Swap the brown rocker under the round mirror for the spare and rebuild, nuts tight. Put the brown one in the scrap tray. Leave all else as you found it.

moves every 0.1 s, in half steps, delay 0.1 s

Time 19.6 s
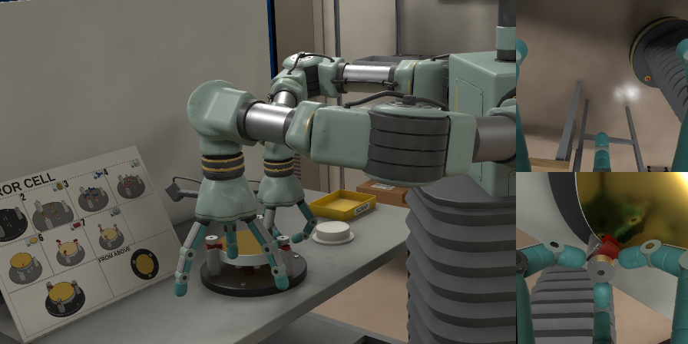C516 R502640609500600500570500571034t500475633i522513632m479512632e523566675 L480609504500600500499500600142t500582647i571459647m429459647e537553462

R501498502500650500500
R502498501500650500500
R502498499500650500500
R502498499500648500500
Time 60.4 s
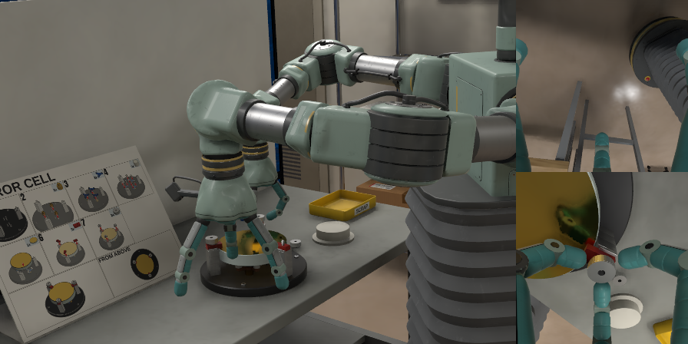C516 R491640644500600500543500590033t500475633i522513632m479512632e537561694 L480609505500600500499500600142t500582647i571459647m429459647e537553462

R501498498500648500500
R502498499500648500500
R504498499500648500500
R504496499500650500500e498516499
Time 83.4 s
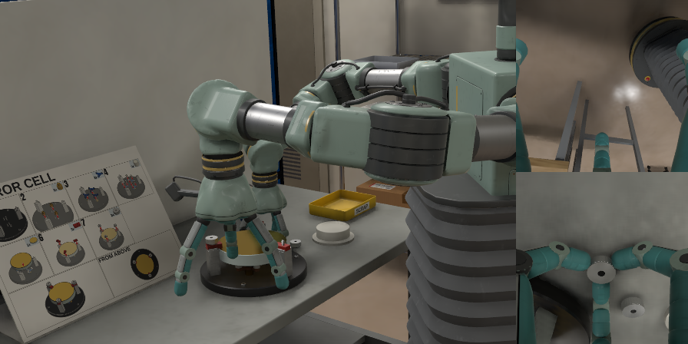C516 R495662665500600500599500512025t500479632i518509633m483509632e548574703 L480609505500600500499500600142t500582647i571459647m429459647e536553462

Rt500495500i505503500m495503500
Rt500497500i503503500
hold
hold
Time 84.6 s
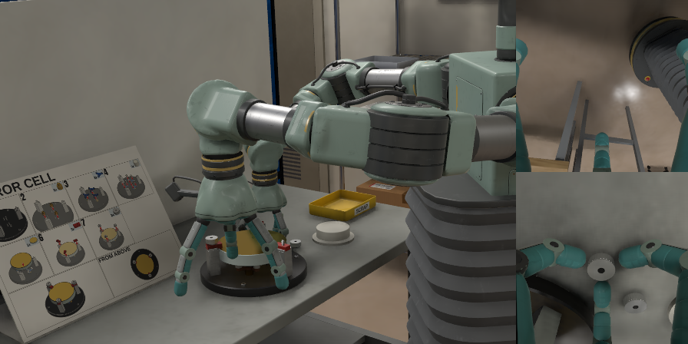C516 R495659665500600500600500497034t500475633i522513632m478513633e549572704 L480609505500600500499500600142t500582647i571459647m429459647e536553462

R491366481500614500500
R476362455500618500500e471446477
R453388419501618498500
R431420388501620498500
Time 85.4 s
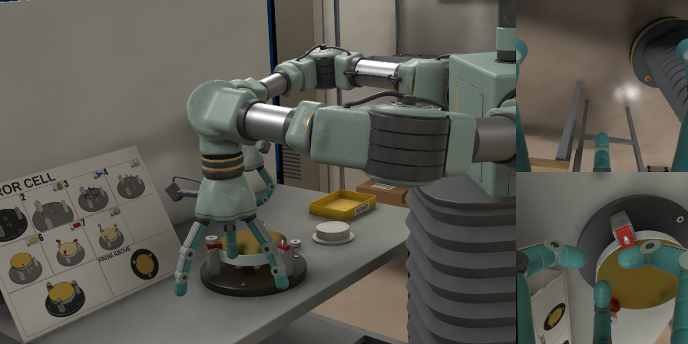C516 R480631641500600500524500403034t500475633i522513632m479513633e530564686 L480609505500600500499500600142t500582647i571459647m429459647e536554462

R436482379500620500500
R445490396499618502500
R459508421499608502500
R472520446499590502500
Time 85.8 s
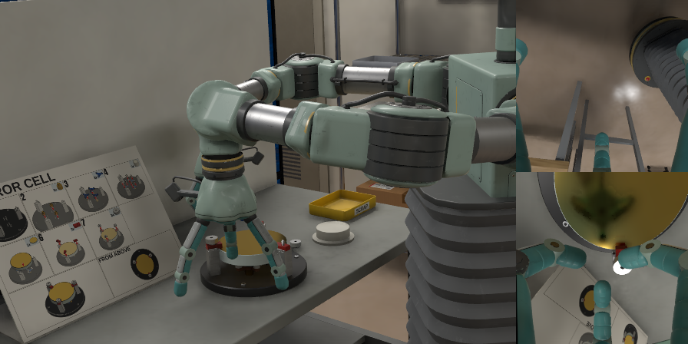C516 R469629621500600500458500409034t500475633i522513632m479513633e520566668 L480609504500600500499500600142t500582647i571459647m429459647e537554462

R486520471500560500500
hold
hold
hold
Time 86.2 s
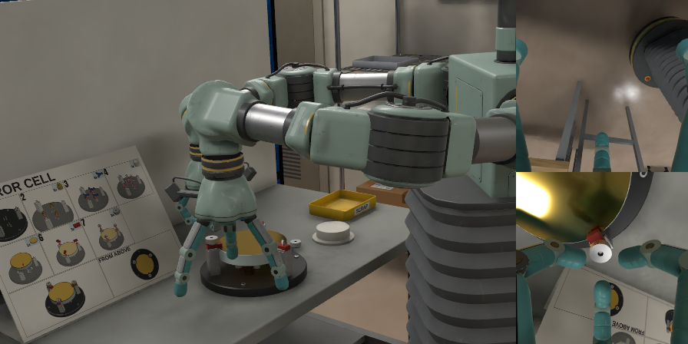C516 R466632616501600500431501428034t500475633i522513632m479513633e518569664 L480609504500600500499500600142t500582647i571459647m429459647e537554462

R504498501499500502500
hold
hold
hold
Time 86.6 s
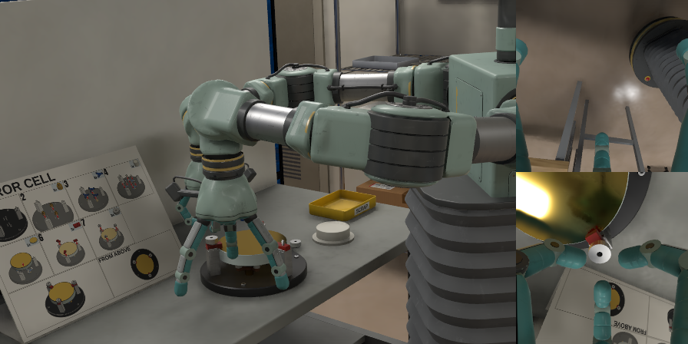C516 R466632615500600500431500428034t500475633i522513632m479513633e518569664 L480609504500600500499500600142t500582647i571459647m429459647e537554462

R503508503
R503518503
R503530505
R501534504
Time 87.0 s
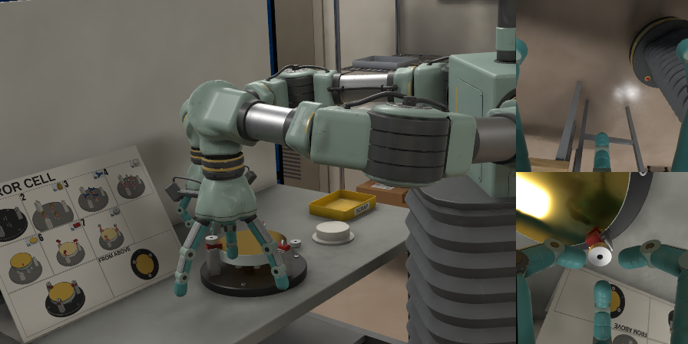C516 R466634616500600500431500428034t500475633i522513632m479513633e518571664 L480609504500600500499500600142t500582647i571459647m429459647e537554462

R501534504
R501528502
R502518501
hold
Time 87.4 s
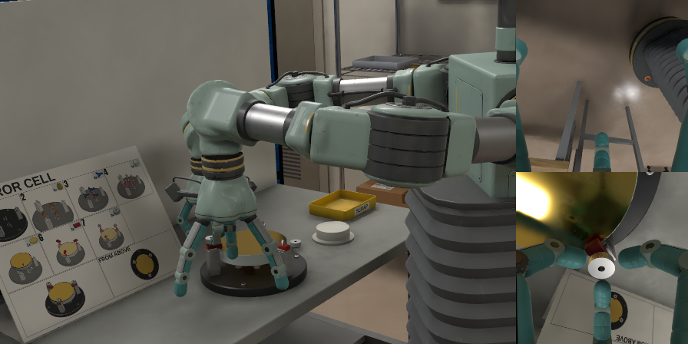C516 R465640616500600500431500428034t500475633i522513632m479513633e518574664 L480609504500600500499500600142t500582647i571459647m429459647e537554462

hold
Rt500504500i497498500m503497500
Ri496497500m504497500
Rt500504500m504497500
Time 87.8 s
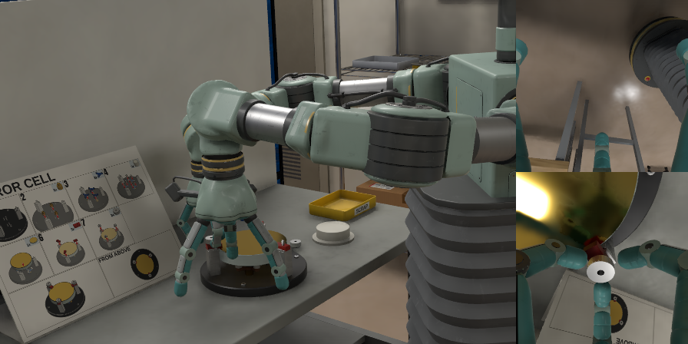C516 R465640616500600500431500428029t500478633i520512632m480511633e518575664 L480609504500600500499500600142t500582647i571459647m429459647e537554462

Rt500503500i496497500m505497500
Rt500503500i496498500m505497500
Rt500498500i496498500m500500499
Rt500499500i499500500m501499499
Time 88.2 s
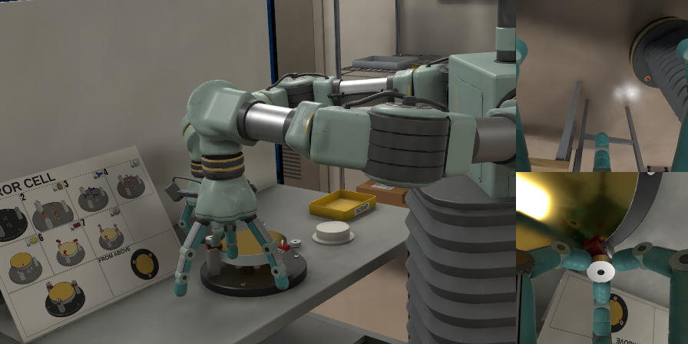C516 R465640616500600500431500428023t500479633i516509633m483510633e518575664 L480609504500600500499500600142t500582647i571459647m429459647e537554462

Rt500504498i495497497m506496496
Rt500508496i491495494m511494494
Rt500505497i494497496m508496496
Rt500505497i494496496m508495495
Ri493495495m509494494
Rt500506496i492495494m510494493
hold
Rm510494494
R503496503t500506497
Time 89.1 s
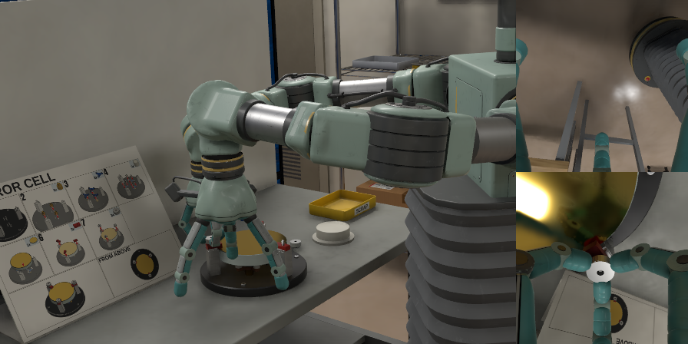C516 R465640616500600500431500428020t500481632i515509632m484509632e518575664 L480609504500600500499500600142t500582647i571459647m429459647e537554462

R505496504
hold
Rm510493493
Rt500507496i490494494m512492492
Rt500508496i489493493m513492491
Rt500509495i489493492m514491490
R503496503500476500500
R503496503500430500500t500508495
R503496503500388500500
R503496505500362500500
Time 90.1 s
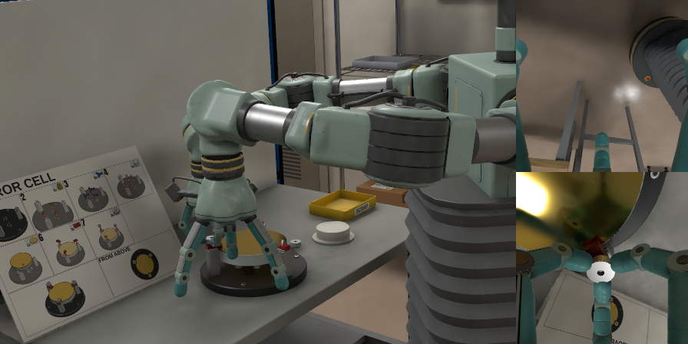C516 R465640616500600500446500416019t500481632i515509632m485509632e518573664 L480609504500600500499500600142t500582647i571459647m429459647e537554462

R503496505500354500500
R501496504499350502500
R501496504499350502500
R501496504499350502500
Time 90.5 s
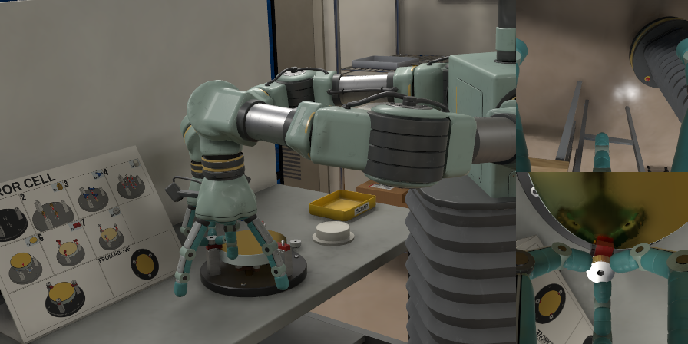C516 R466640616500600500523500403019t500481632i515508632m485509632e518570664 L480609504500600500499500600142t500582647i571459647m429459647e537554462

R501496504500350500500
R501496502500350500500
R501496502500350500500
R501496502499350502500
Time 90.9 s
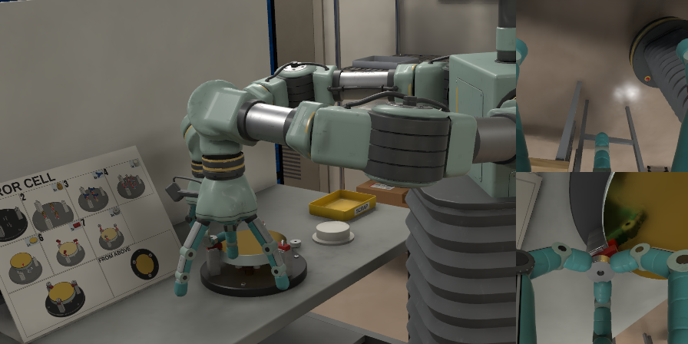C516 R466640616500600500588500452019t500481632i515508632m485509632e517567663 L480609504500600500499500600142t500582647i571459647m429459647e537554462

R502496501499350502500
R502496501499350502500
R500496500500350500500
R500496500500350500500
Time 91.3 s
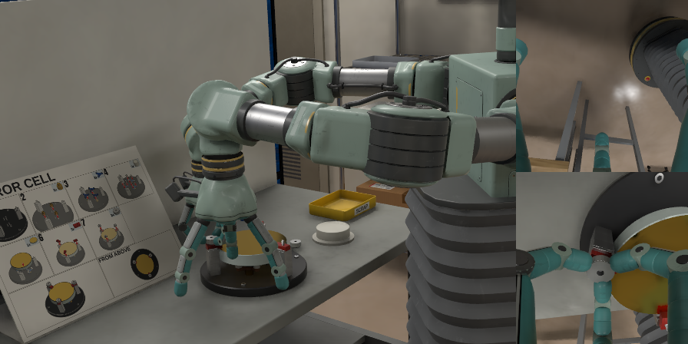C516 R466640617500600500594500533019t500481632i515508632m485509632e517564663 L480609505500600500499500600142t500582647i571459647m429459647e537554462

R500496500500350500500
R502496501499350502500
R502496499499350502500
R504496499499350502500
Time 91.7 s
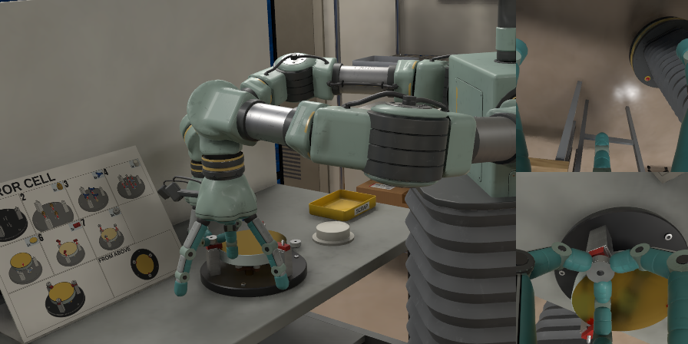C516 R465640617500600500538500592019t500481632i515508632m485510632e517562662 L480609505500600500499500600142t500582647i571459647m429459647e537554462

R504496499500350500500
R504496499500350500500
R504496499500352500500
R504496499500352500500i488494493m512490491
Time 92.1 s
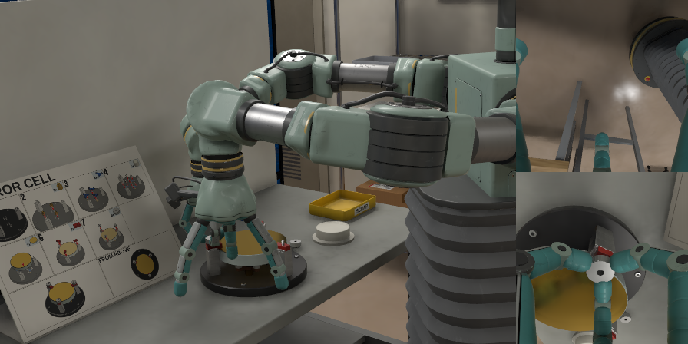C516 R465640616500600500457500590019t500481632i515508632m485510632e517560661 L480609505500600500499500600142t500582647i571459647m429459647e537554462

R504496499500350500500
R504496499500350500500
R504496501500368500500t500504498i494497497m507495496
R506496502500400500500t500500499i500499500m501500500
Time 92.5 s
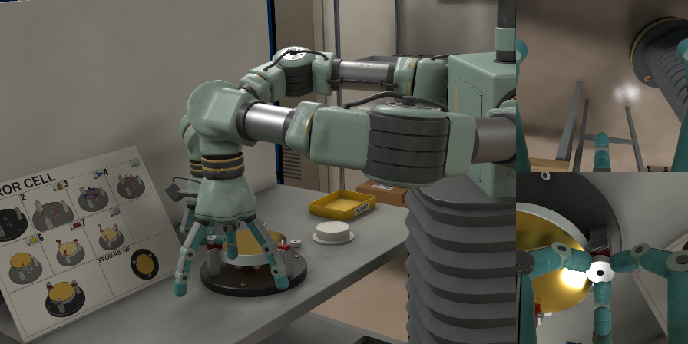C516 R465640616500600499404500529019t500481632i514509632m485509632e517559660 L480609504500600500499500600142t500582647i571459647m429459647e537554462

R506496502500438500500t500499500i502500500m499501500
R506498502500468500500t500498499i503501499m498502499
Rt500496500i503501499m498502499
Rt500495500i505502499m496503499
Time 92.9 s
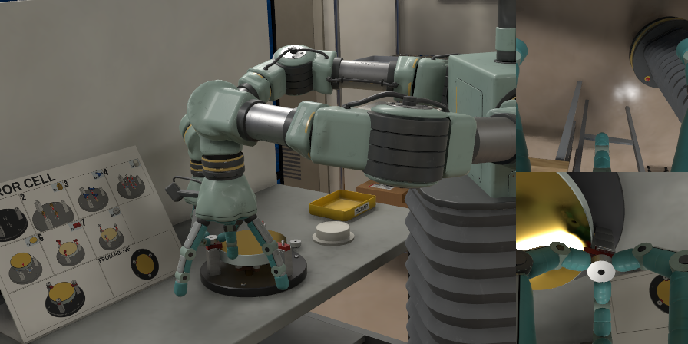C516 R465640616500600500400500493025t500479632i517510632m483511633e517558660 L480609504500600500499500600142t500582647i571459647m429459647e537554462

Rt500497500i504502500m496502500
Ri503502501
Rt500500501
Rt500500501
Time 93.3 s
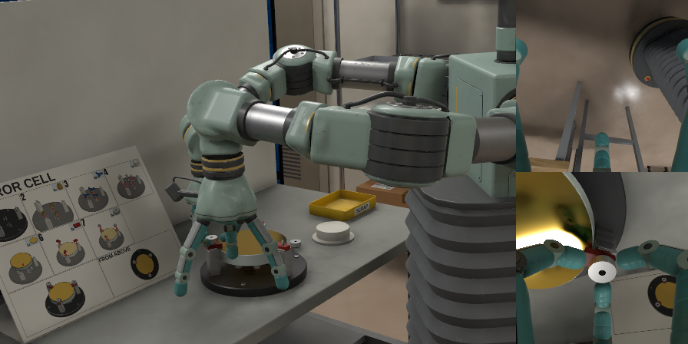C516 R465640616500600500400500492033t500475632i521512632m479513632e517558660 L480609504500600500499500600142t500582647i571459647m429459647e537554462

R502498501500526500500
R502498501500570500500
R502498501500612500500
R503498503500636500500
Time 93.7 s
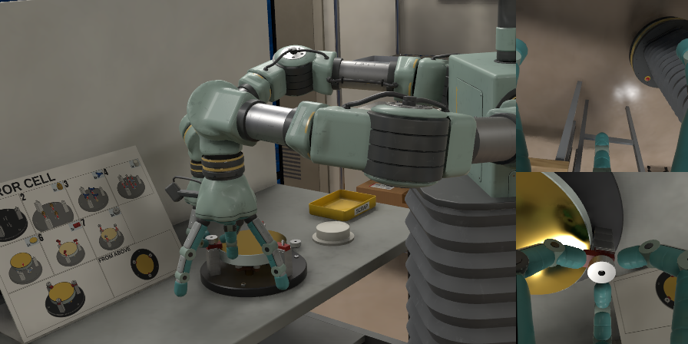C516 R465640616500600500402501521033t500475633i521512633m479513632e517559660 L480609504500600500499500600142t500582647i571459647m429459647e537554462

R503498503500646500500
R503498505500648500500
R503498503500650500500
R503496503500650500500
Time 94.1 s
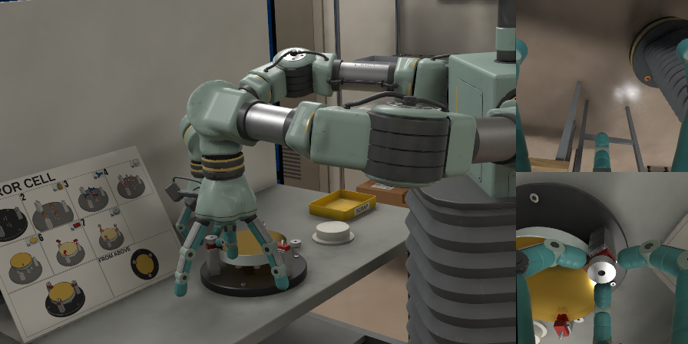C516 R465640616500600499458501591033t500475633i521512633m479513632e517560661 L480609504500600500499500600142t500582647i571459647m429459647e537554462

R504498501500650500500
R504498501500650500500
R504498501500650500500
R502496501500650500500
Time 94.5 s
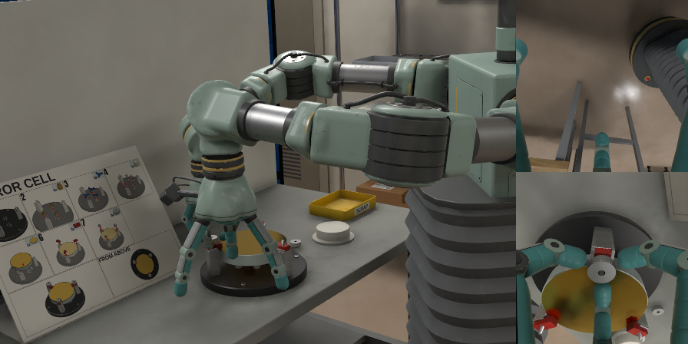C516 R465640616500600500540500592033t500475633i521512633m479513632e517562662 L480609504500600500499500600142t500582647i571459647m429459647e537554462

R502496501500650500500
R502496501500648500500
R504498501500648500500
R504498501500648500500
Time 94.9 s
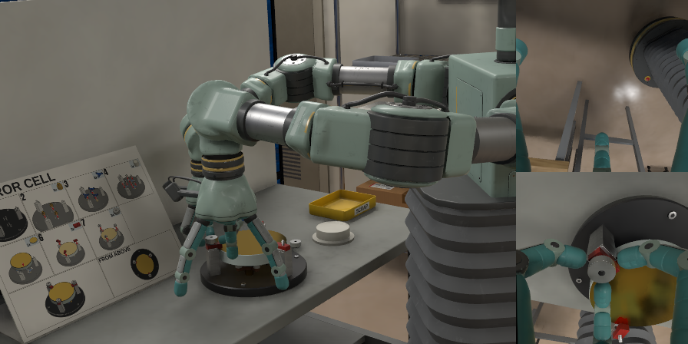C516 R465640616500600500591500542033t500475633i521512633m479513632e517564662 L480609504500600500499500600142t500582647i571459647m429459647e537554462

R504498501500650500500
R504498501500650500500
R504498501500650500500
R504498501500650500500
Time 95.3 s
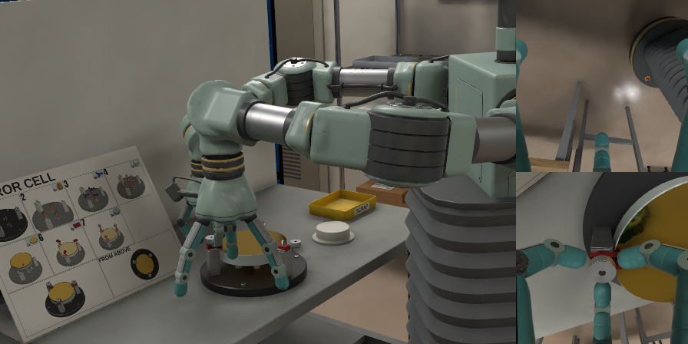C516 R465640616500600500592500461033t500475633i521512633m479513632e517566663 L480609504500600500499500600142t500582647i571459647m429459647e537554462

R502498501498650499500
R502498501498650499500
R504498501498650499500
R504498501500650500500
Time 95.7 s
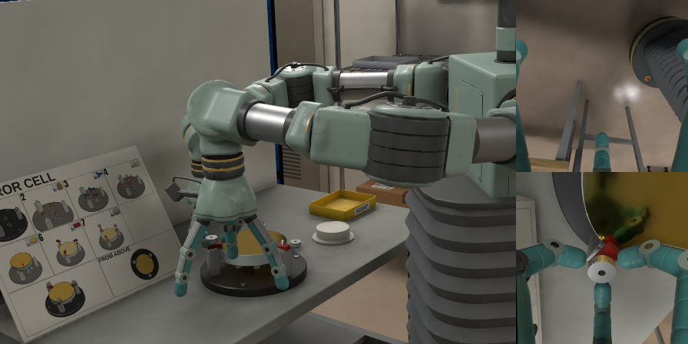C516 R465640616500600499532500405033t500475633i521512633m479513632e518569664 L480609504500600500499500600142t500582647i571459647m429459647e537554462

R504496501501648498500
R504498501501648498500
R502496501500630500500t500505500i496497500m504497500
R501498502500600500500
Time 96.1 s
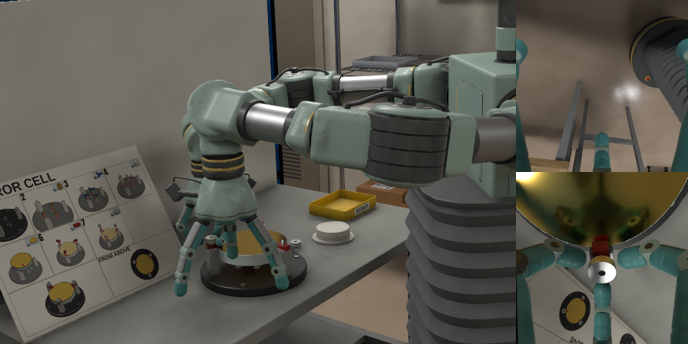C516 R465640616500600500453500412032t500476633i521512633m479513632e518572664 L480609504500600500499500600142t500582647i571459647m429459647e537554462

R501498502500564500500t500505500i496497500
Rt500504500i495498500m504497500
Rt500503500i495498500m504498500
Rt500498500i500501500
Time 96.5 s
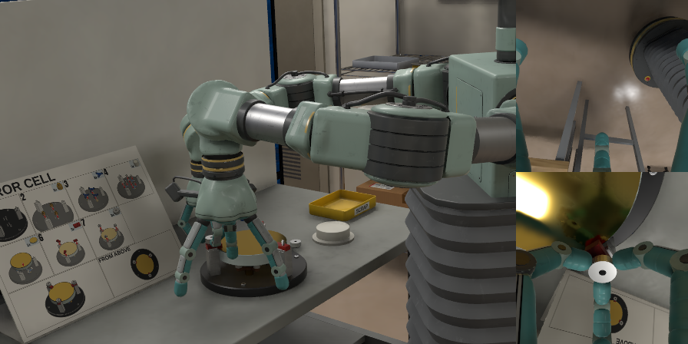C516 R465640616500600500431500428022t500481633i517509633m484509633e518573664 L480609504500600500499500600142t500582647i571459647m429459647e537554462

Rt500500499i497499498m502499499
Rt500503497i494497495m505497496
Rt500505497i492496495m506496496
hold
R504496501500476500500m505497497
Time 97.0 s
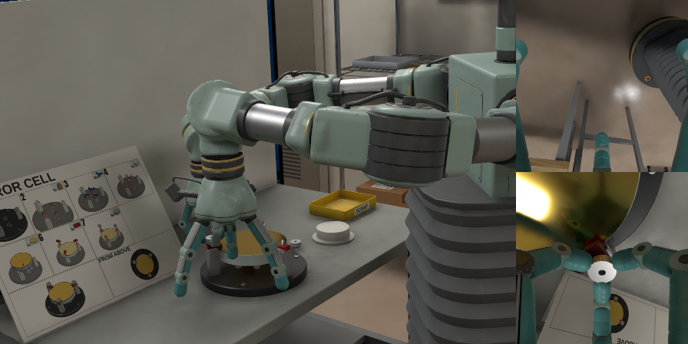C516 R465640616500600500431500428020t500481632i516509632m485509632e518574664 L480609504500600500499500600142t500582647i571459647m429459647e537554462

R504496501499430502500
R504494501499388502500
R504494501499362502500i494496497m506498497
R504494499500354500500
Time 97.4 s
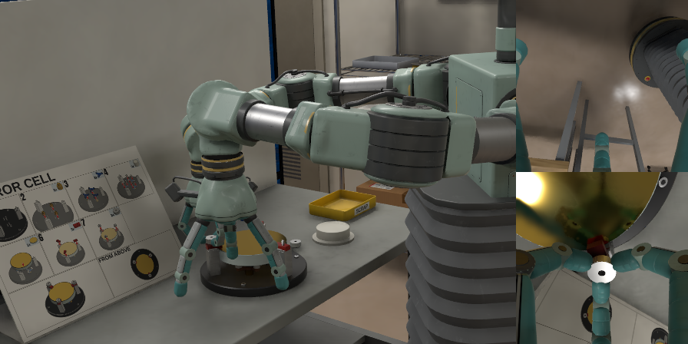C516 R465640616500600500463500407020t500481632i516509632m484508632e518571664 L480609504500600500499500600142t500582647i571459647m429459647e537554462

R504496499500352500500t500505498i493495496m508498496
R504496499500352500500t500505497i492495495m509497495
R504496501500350500500t500506497
R504496501500350500500
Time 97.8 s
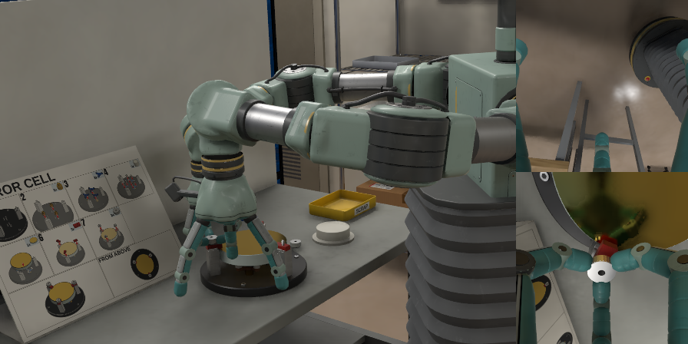C516 R465640616500600500543500410020t500481632i515509632m484508632e517568663 L480609504500600500499500600142t500582647i571459647m429459647e537554462

R504496501500350500500
R504496501499350502500
R504496501499350502500
R503496503499350502500
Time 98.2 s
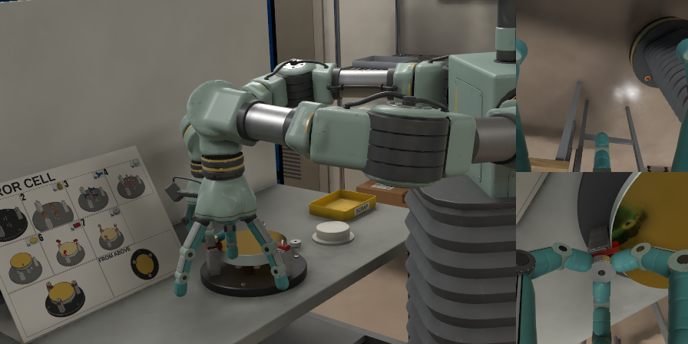C516 R465640616500600500596500472019t500482632i515509632m485508632e517565663 L480609504500600500499500600142t500582647i571459647m429459647e537554462

R503496503500350500500
R503496503500352500500
R503496503500352500500
R503496503499350502500
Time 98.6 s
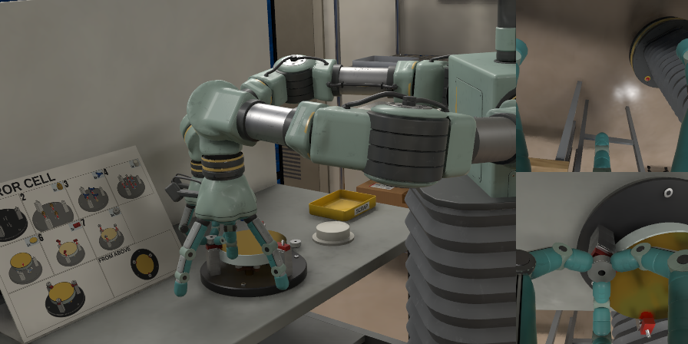C516 R465640616500600500585500552019t500482632i515509632m485509632e517563662 L480609504500600500499500600142t500582647i571459647m429459647e537554462

R503496503499350502500
R503496503499350502500
R503496503500350500500
R503496503500350500500
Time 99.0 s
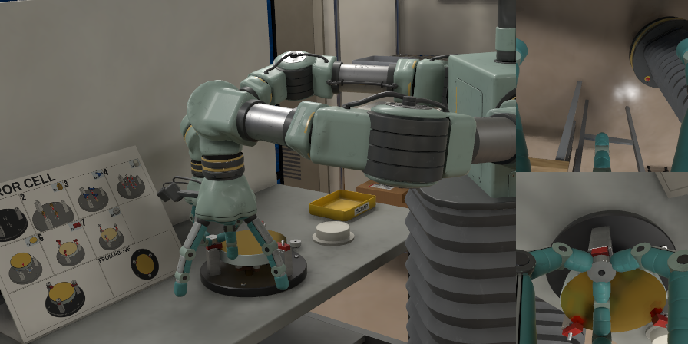C516 R465640616500600500518500598019t500482632i515509632m485508632e517561662 L480609504500600500499500600142t500582647i571459647m429459647e537554462

R503496503500350500500
R503496503499352502500
R504496501499350502500
R504496501499350502500
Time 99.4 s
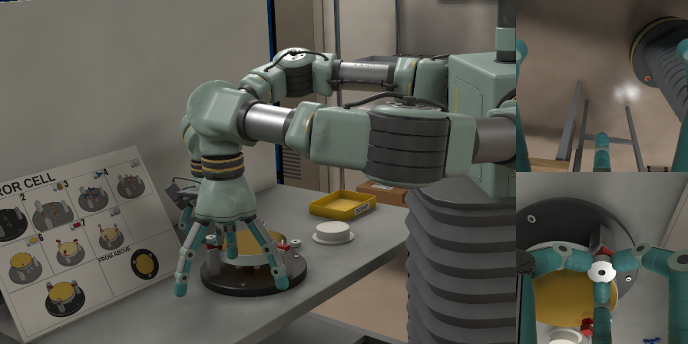C516 R465640616500600500439500579019t500482632i516509632m485509632e517559661 L480609504500600500499500600142t500582647i571459647m429459647e537554462

R504496501500350500500
R504496501500368500500t500503498i495497497m504498497
R504496501500400500500t500499500i500499500m500499500
R504496501500438500500t500498500i501500500m499500500
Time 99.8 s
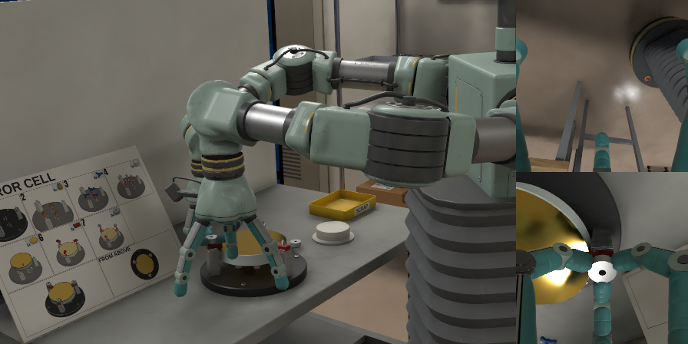C516 R465640616500600500401500512020t500482632i516509633m485509632e517558661 L480609504500600500499500600142t500582647i571459647m429459647e537554462

R504498501500468500500t500497500i502501500m498501500
R504498501t500496500i503502500m497502500
Rt500495500i505502499m495503500
Rm496503500
